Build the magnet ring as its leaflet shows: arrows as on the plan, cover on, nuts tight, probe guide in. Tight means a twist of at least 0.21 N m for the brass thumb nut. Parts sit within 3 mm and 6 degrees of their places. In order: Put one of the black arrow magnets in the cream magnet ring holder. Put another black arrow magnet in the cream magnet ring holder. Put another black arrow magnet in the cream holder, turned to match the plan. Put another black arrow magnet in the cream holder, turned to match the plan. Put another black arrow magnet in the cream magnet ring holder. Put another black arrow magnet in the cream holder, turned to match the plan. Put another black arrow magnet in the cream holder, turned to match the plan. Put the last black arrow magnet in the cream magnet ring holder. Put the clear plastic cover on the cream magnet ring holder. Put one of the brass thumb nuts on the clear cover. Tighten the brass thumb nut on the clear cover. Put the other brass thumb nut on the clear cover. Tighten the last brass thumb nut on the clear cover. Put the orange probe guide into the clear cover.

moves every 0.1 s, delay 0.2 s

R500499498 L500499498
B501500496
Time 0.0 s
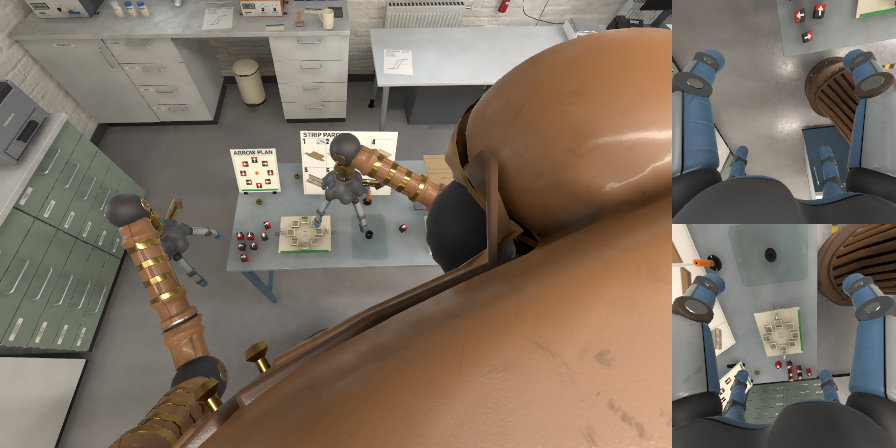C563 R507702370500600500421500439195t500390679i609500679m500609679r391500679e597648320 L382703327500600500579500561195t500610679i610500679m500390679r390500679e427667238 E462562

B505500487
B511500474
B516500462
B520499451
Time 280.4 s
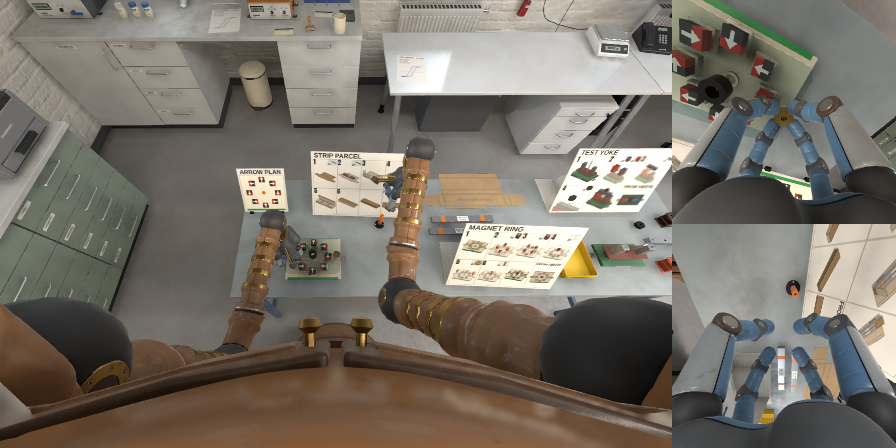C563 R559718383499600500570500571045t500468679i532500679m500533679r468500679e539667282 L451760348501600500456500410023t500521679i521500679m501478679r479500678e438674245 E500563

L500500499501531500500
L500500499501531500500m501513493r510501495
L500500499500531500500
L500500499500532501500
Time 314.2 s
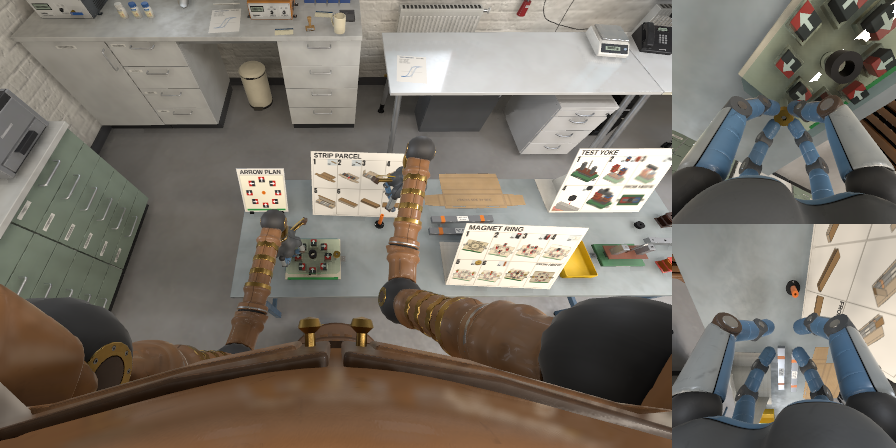C563 R559718383499600500570500571045t500468679i532500679m500533679r468500679e539666282 L451760348500600499600499494023t500521678i521500678m500479678r479501679e441674245 E500563

L500500499500528500500
L500500500500528500500
L500500500500528500500
L500500500500528500500
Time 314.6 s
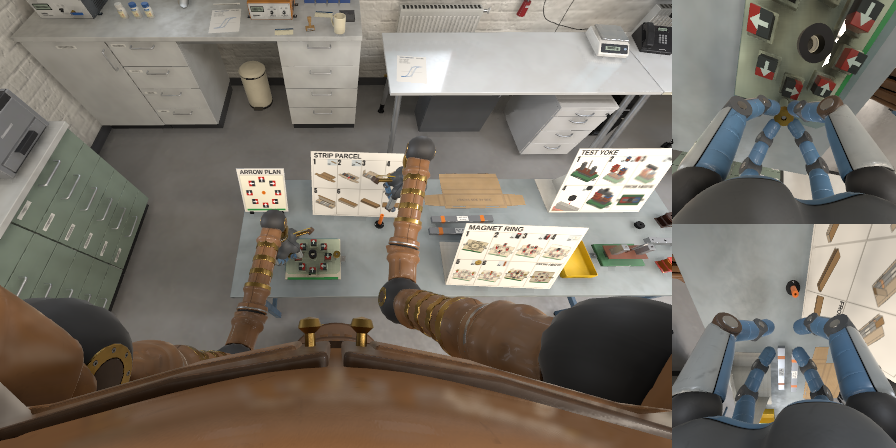C563 R559718383499600500570500571045t500468679i532500679m500533679r468500679e539666282 L451760348500600500585500448023t500521678i521500678m500479678r479501679e440674246 E500563

L500500500500528500500
L500500499501528500500
L500500499501528499500
L500500500500528500500
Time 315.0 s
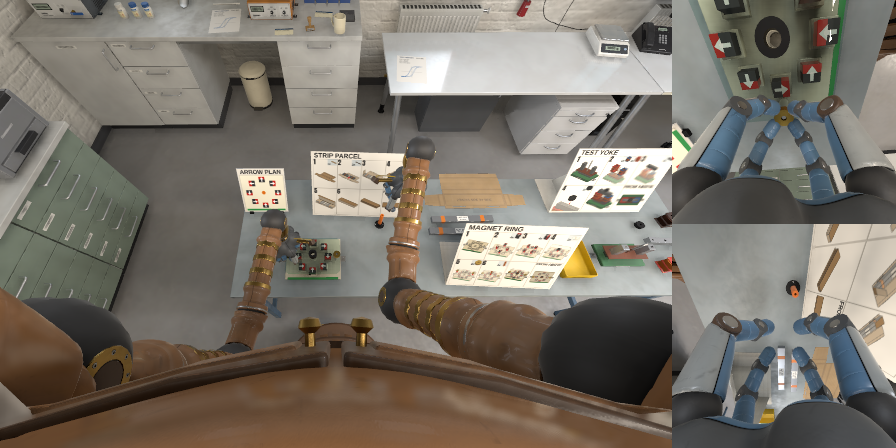C563 R559718383499600500570500571045t500468679i532500679m500533679r468500679e539666282 L451760348500600499555499416023t500521678i521500678m500479678r479501679e440674245 E500563

L500500500500528500500
L500500500500528500500
L500499500500528500500
L500500500500528500500
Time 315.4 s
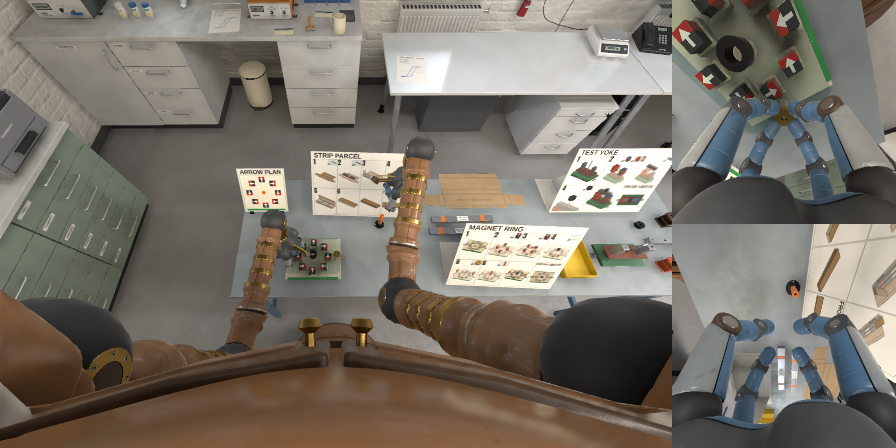C563 R559718383499600500570500571045t500468679i532500679m500533679r468500679e539666282 L451760348500600500519500402023t500521678i521500678m500479678r479501679e440674246 E500563

L500500500501528500500
L500500499501529500500
L500500499500529500500
L500500500500528500500i489503495r512497494
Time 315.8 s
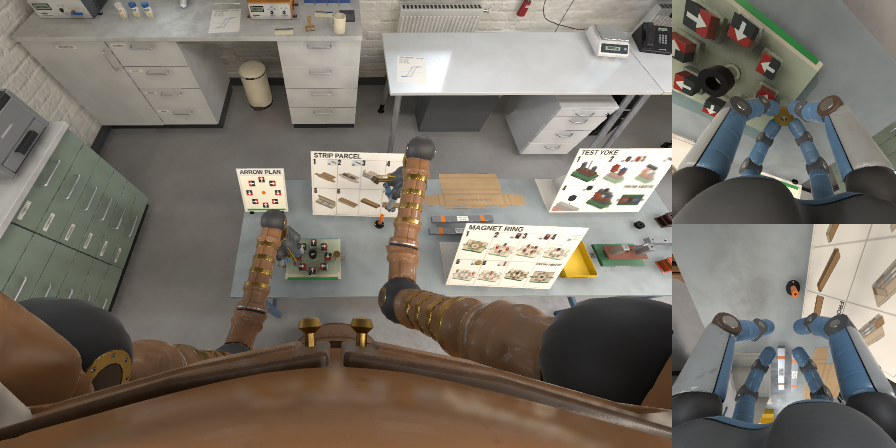C563 R559718383499600500570501571045t500468679i532500679m500533679r468500679e539666282 L451760348500600500476500403023t500521679i521499678m499479678r479502679e440674246 E500563

L500500500500528500500
L500499500500529500500
L500499499500490500500i490506495m506510495r513494494
Li490509495r512492495
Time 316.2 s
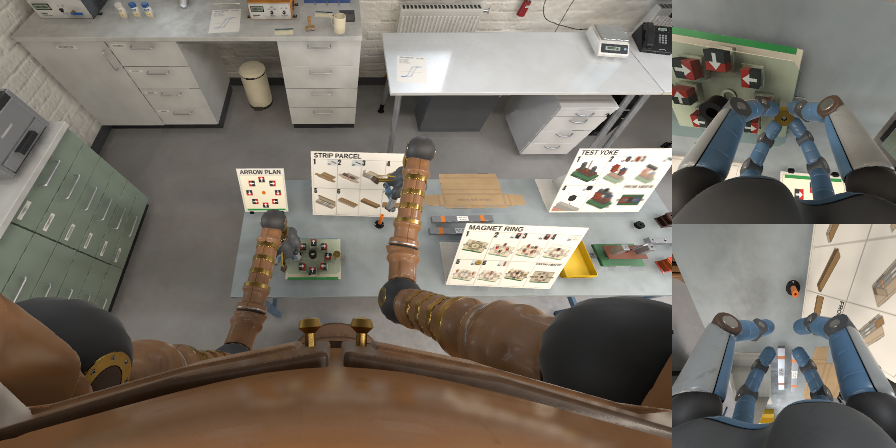C563 R559718383499600500570500571045t500468679i532500679m500533679r468500679e539666282 L451760348500600500437500422023t500521679i521497678m497479678r479504679e439674246 E500563

hold
hold
hold
Lt499489494i485506492m503513493r514495492
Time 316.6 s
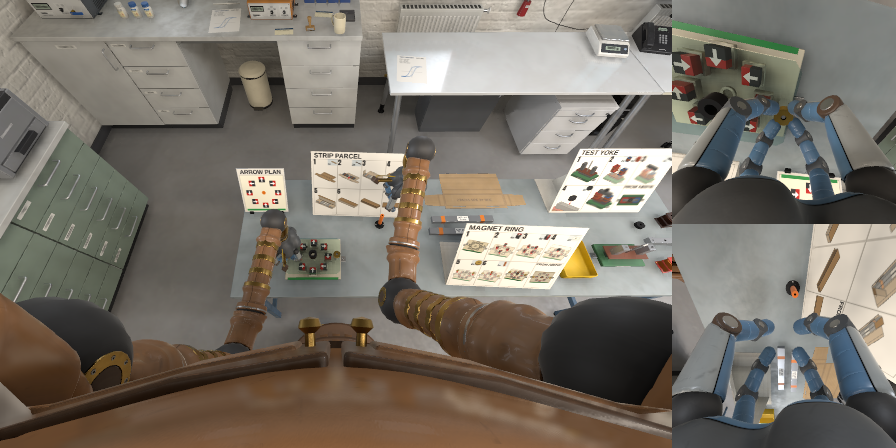C563 R559718383499600500570500571045t500468679i532500679m500533679r468500679e539666282 L451760348500600499444500417024t500521679i522499679m499478678r480502679e440674245 E500563

L501500499500501500500t499483491i477506487m504521488r522495487
L501500499500503500500t499481490i474506485m504524486r525495485
L501500499500505500500m504524486
L501500499500506500500i474507485r525494485
L501500499500506500500
hold
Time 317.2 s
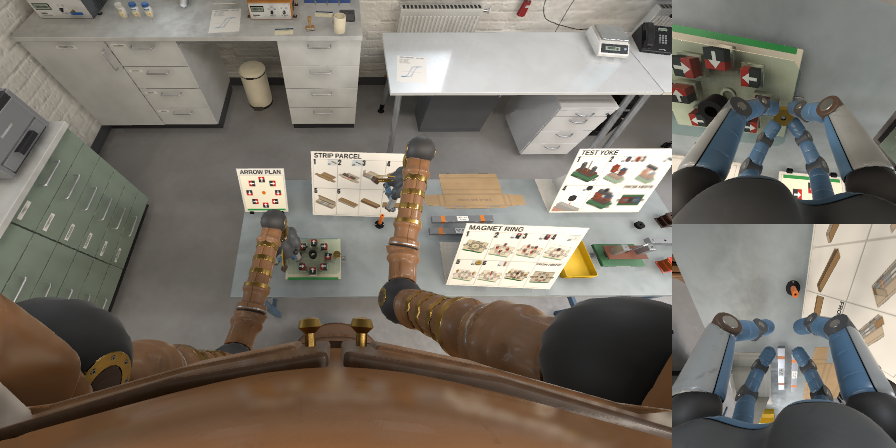C563 R559718383499600500570500571045t500468679i532500679m500533679r468500679e539667282 L451760348500600499442500419022t500521679i521499678m499479678r480502678e440674246 E500563

L500499499500500500500
Li475509485m506524486r525492485
hold
hold
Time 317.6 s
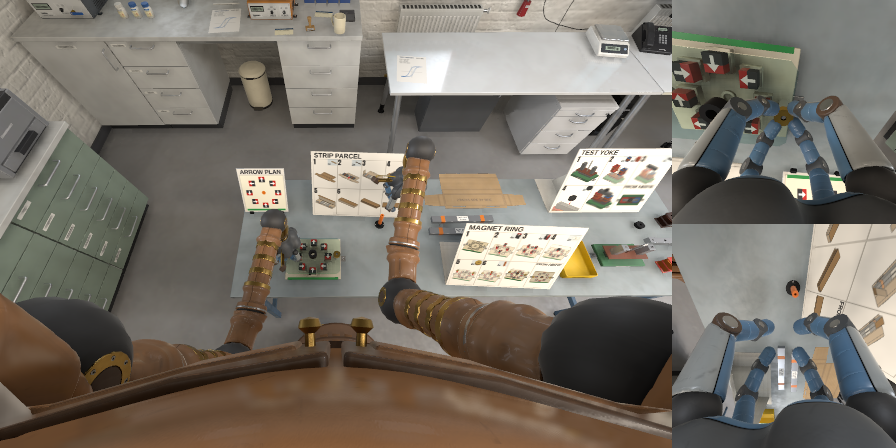C563 R559718383499600500570500571045t500468679i532500679m500533679r468500679e539667282 L451760348500600499439499420022t500521679i521499679m498479678r480502679e440674246 E500563

hold
Lt499483490i477504486m504522487r522496486
Lt500492496i489504495m503510495r510497495
Lt500501500i500501500m501500500r500499500
Lt500501500i501501500m500499500r499500500
Lt500501500i502501500m500499500r499500500
Lt500502499i502501499m501498499r498499499
Lt500503499i503501499m501496499r497499499
Lt500510500i509501500m501489500r489498500
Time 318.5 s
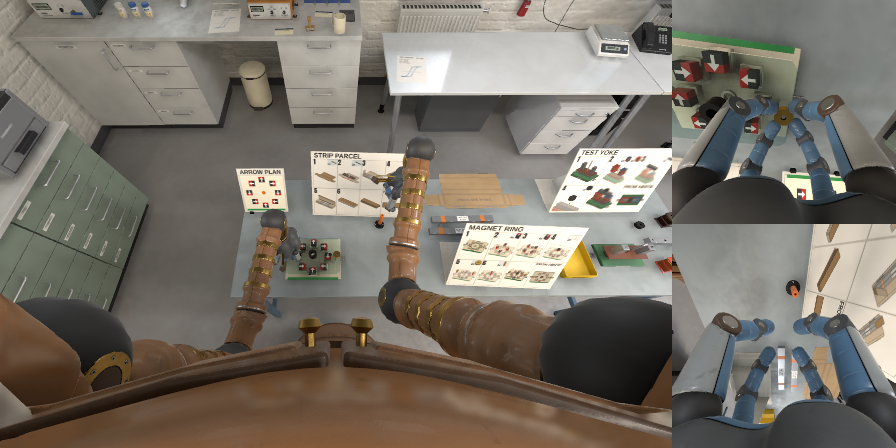C563 R559718383499600500570500571045t500468679i532500679m500533679r468500679e539667282 L451760348500600499439499421027t500523679i524498679m498477679r478503679e439674246 E500563

Lm501491500
Lt500505500m501495501r493498501
Lt500501500
R500500499 L500499499
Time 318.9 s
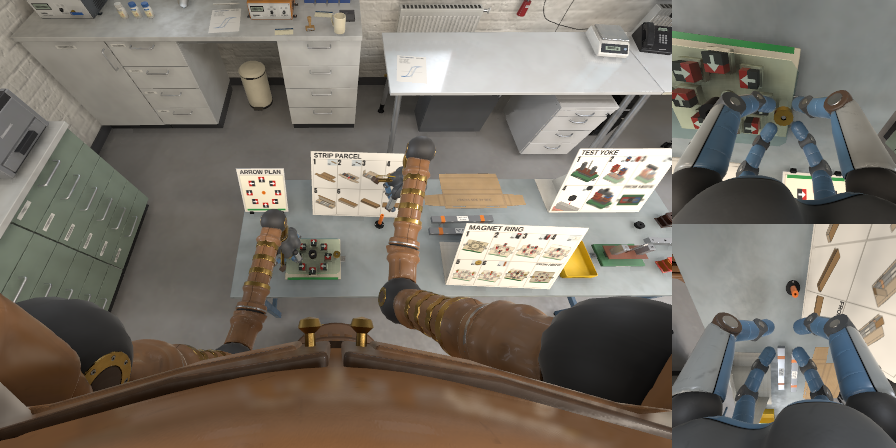C563 R559718383499600500570500571045t500468679i532500679m500533679r468500679e539666282 L451760348500600499439499421045t500533679i532499679m499468678r468501679e439674246 E500563

R500501499 L500497499
R499502500 L501493499
R498504500 L501490499
R497506500 L500486499
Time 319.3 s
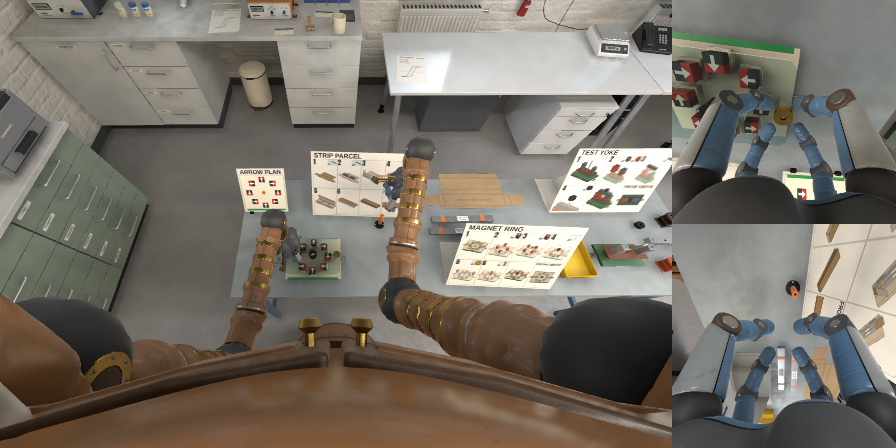C563 R559718383499600500570500571045t500468679i532500679m500533679r468500679e539666282 L451759348500600499439499421046t500533679i533499679m500467679r467500679e439674245 E500563

R497508501i499500500r501500499 L500483499
R496510502t500502499i496500498m500497499r505500498 L500479499
R495512503t500500501i499500500m500500501r501500500 L499476499t500501500m500499500r499500500
R495513503t500501500i497500499m500498499r502500499 L496474499
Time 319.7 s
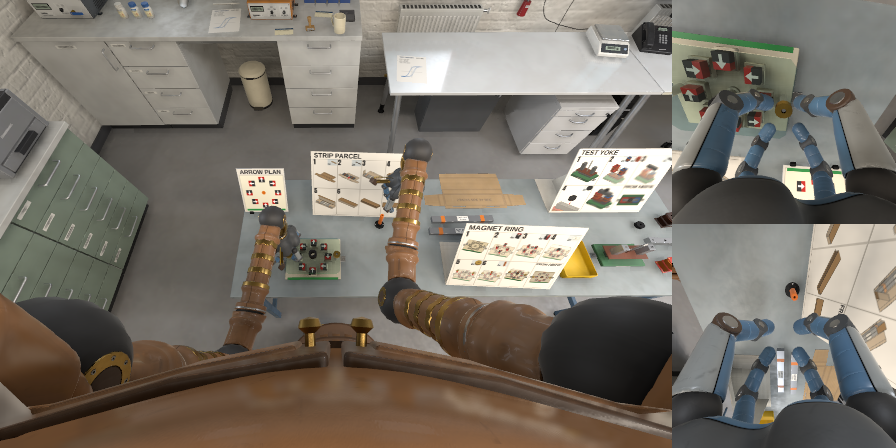C563 R557722384499600500570501571045t500468678i532500679m500533679r468500679e539666283 L451753347500600499439500421046t500533679i533499679m500467679r467500679e439674244 E500563

R494514503t500499501i501500501m500500501r499500501 L491473499500500500500
R493515503t500501500m500499500 L485475498i501501500r499500500
R493515503 L479480496t500501500m500499500
R494515503 L474485495i502500500r499500500
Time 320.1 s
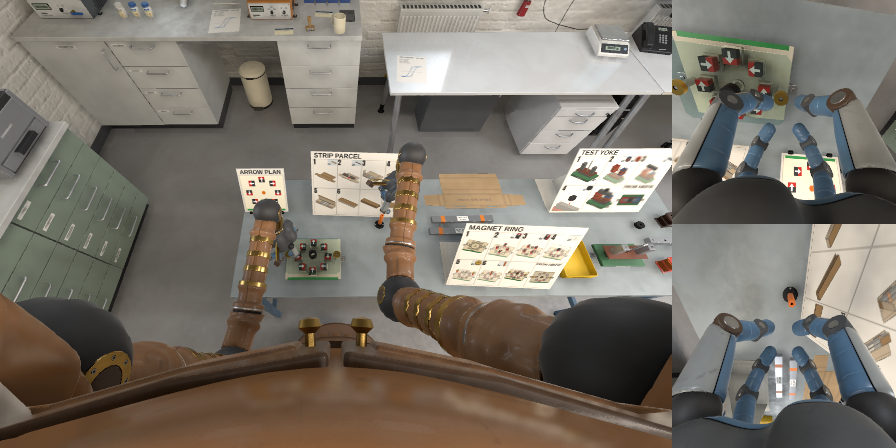C563 R555728386499600500570501571044t500468679i530500678m500531679r470500679e538666283 L448741347500600500439500421047t500534679i533499679m500467679r467500679e439674243 E500563

R494515504t500501500 L471488495i501500500
R494516503 L471489496t500501500i501500500m500499500r499500500
R495516502 L472490496
R497516502 L471491495t500502500i502500500m500498500r498500500
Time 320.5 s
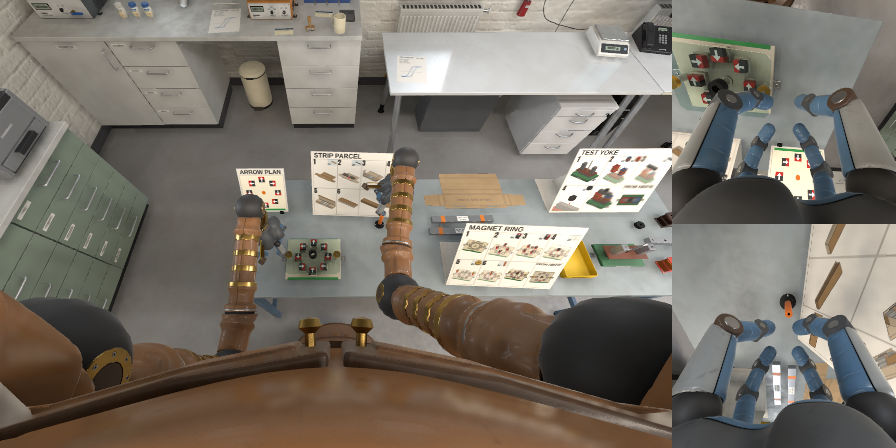C563 R552735388499600500570501571042t500469679i531500679m500531679r469500679e538665285 L436735346500600500439500421049t500534679i535500679m500466679r466500679e439674242 E500563

R497517502i499500500m500499500r501500500 L472491495t500501500i501500500m500499500r499500500
R497517501 L472490496t500501500i502500500m500498500r498500500
R498516500 L472490496i501500500
R499516500 L473491496t500502500i502500500m500498500r498500500
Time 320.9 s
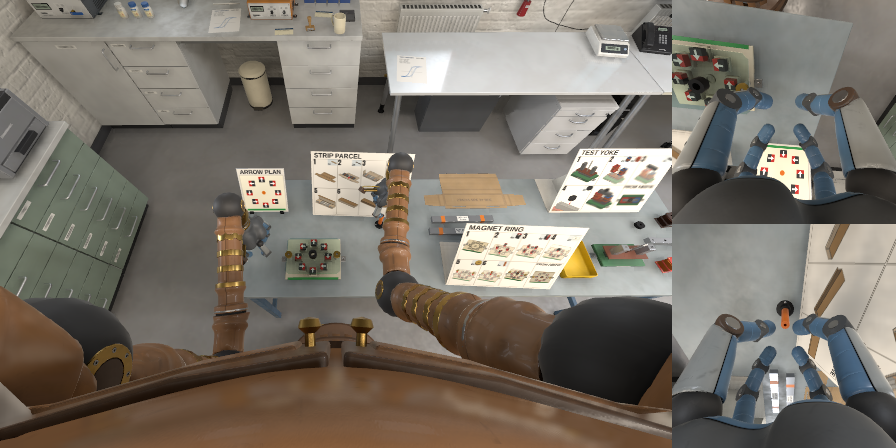C563 R550743390499600499570501571041t500470679i531500679m500531679r469500679e538665286 L425731344501600500439500421052t500536679i536500679m500464679r464500679e438674242 E500563

R500515500t500501500m500499500r501500500 L475492496501500501500t500501500i501500500m500499500r499500500
R501512499 L479493496t500502500i501500500m500499500r499500500
R501510498 L482494496t500501500
R501509498 L485494497t500501500i502500500m500498500r498500500
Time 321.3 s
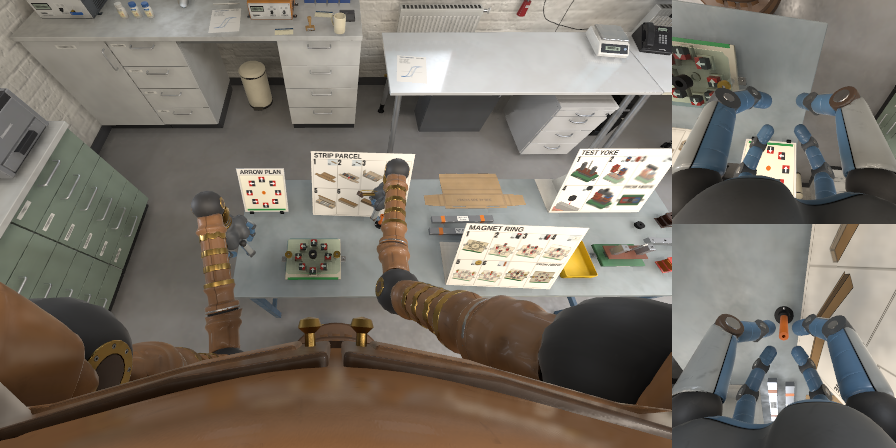C563 R550750390499600500570501571040t500470679i530500679m500530679r470500679e538664287 L413728343500600500439500421055t500537679i537500679m500463679r463500679e438674243 E500563

R500507499t500501500i499500500m500499500 L488495498500500500500i501500500m500499500r499500500
R500504499 L492496499t500501500i502500500m500498500r498500500
R501502499 L496498499
R501501499 L499498498t500501500
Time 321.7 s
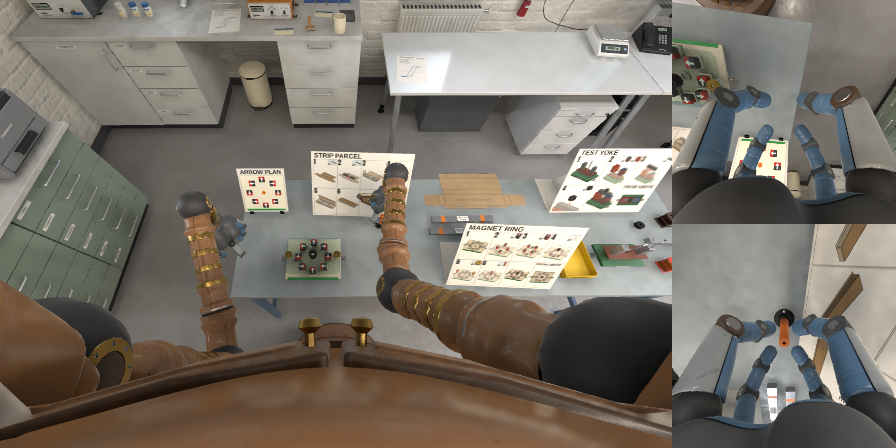C563 R550755390499600500570501571039t500471679i530500679m500529679r471500679e538664288 L406725342500600501438501421058t500538679i539500679m500461679r461500679e437674245 E500563

hold
hold
L501500499
hold
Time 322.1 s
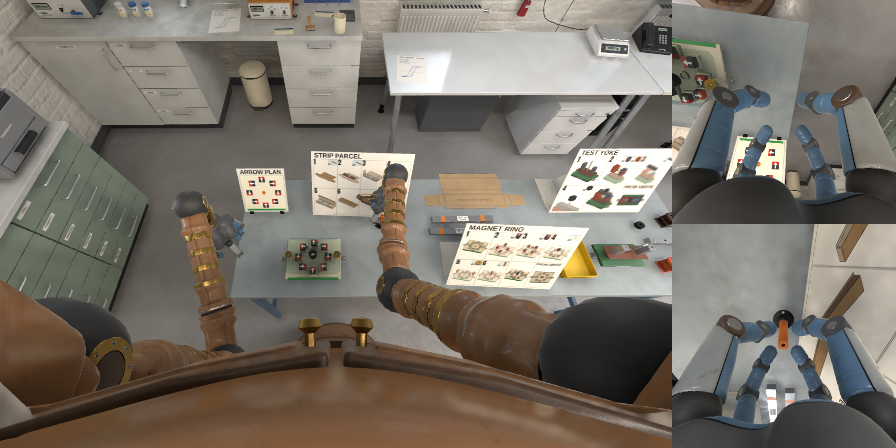C563 R550755390499600500570500571037t500472679i529500679m500529679r471500679e538664288 L404725342500600501438501421060t500539679i540500679m500460679r460500679e437674245 E500563

hold
Rt500501500i499500500m500499500r502500500
Rt500502499i496500498m500496498r504500498
Rt500501500i499500500m500499500r501500500
Rt500504500i496500500m500496500r505500500
Ri497500501m500497501r503500501
Rt500504500i496500500m500496500r505500500
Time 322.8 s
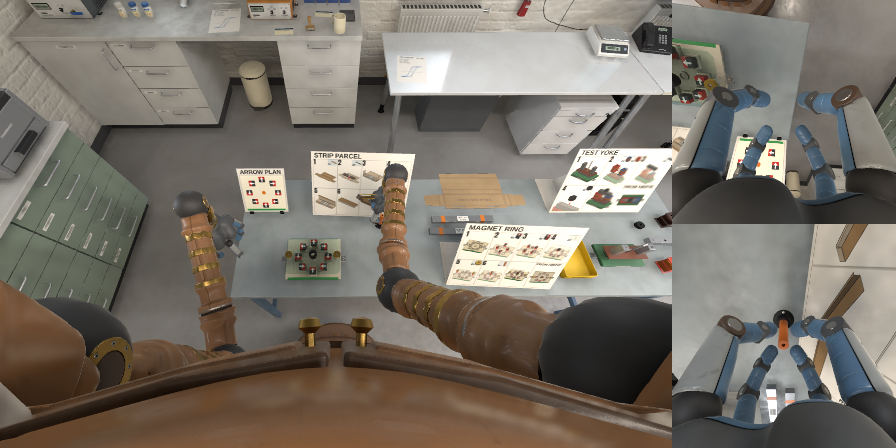C563 R550755390499600500570500571034t500473678i527500678m500527678r473500678e538664288 L404725342500600500438501421060t500540679i540500679m500460679r460500679e437674245 E500563

Rt500504500i495500500m500495500r505500500
Rt500504500i495500500m500495500r505500500
Rt500504500i495500500m500495500r505500500
Rt500504500i495500500m500495500r506500500
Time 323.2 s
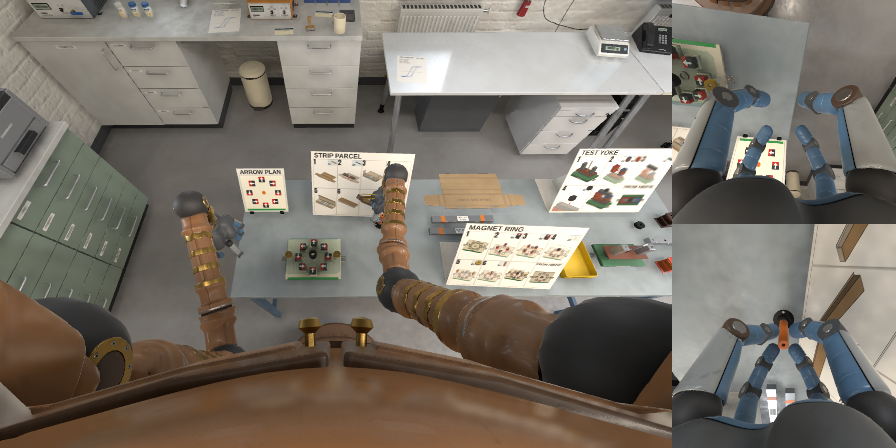C563 R550755390499600500570500571025t500478679i523500679m500523679r478500679e538664288 L404725342500600500438501421060t500540679i540500679m500460679r460500679e437674245 E500563

Rt500504500i495500500m500495500r506500500
Rt500505500i495500500m500495500r506500499
Rt500503500i499500499m500494499r501500499
Rt500503498i494500496m500494496r507500496
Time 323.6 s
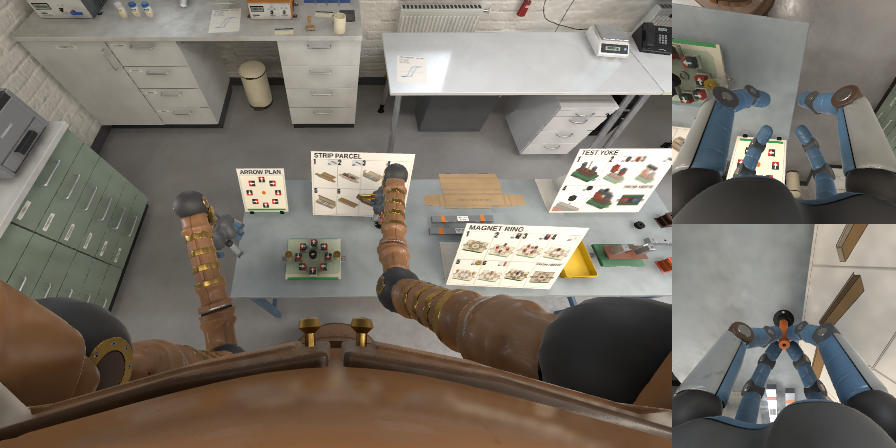C563 R550755390499600500570500571015t500483679i518500679m500517679r484500680e538664288 L404725342500600500438500421060t500540679i540500679m500460679r460500679e437674245 E500563

Rt500507495i487500492m500488492r514500492
Rt500512492i481500489m500482488r520500488
Rm500483490r519500489
hold
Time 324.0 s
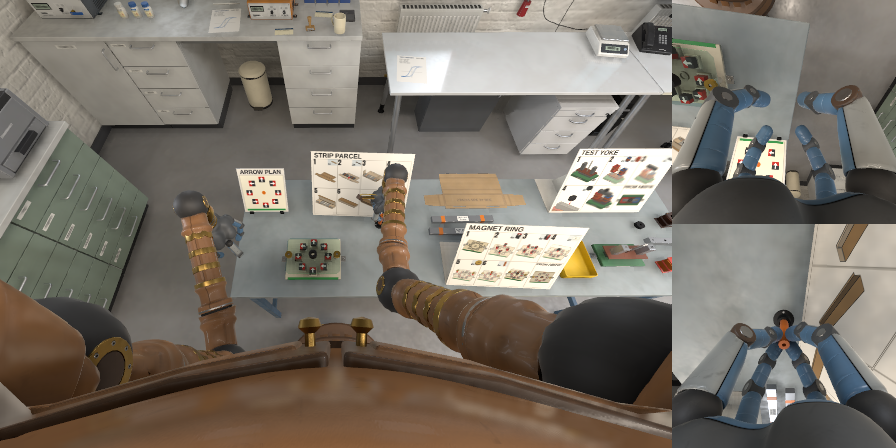C563 R550755390499600500570500571011t500484678i516500678m500515678r485500679e538664288 L404725342500600500438500421060t500540679i540500679m500460679r460500679e437674245 E500563

Ri483500490r518500490
hold
R501499498
R501497498
R500495499
R500493499
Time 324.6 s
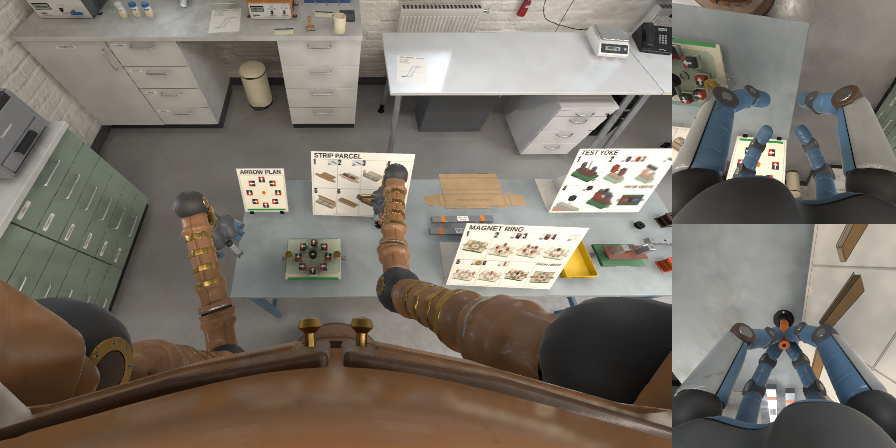C563 R550755390499600500570500571010t500485678i516500678m500515678r486500679e538664288 L404725342500600500438501421060t500540679i540500679m500460679r460500679e437674245 E500563

R501490499
R501487499
R500485499e495498501
R500483499
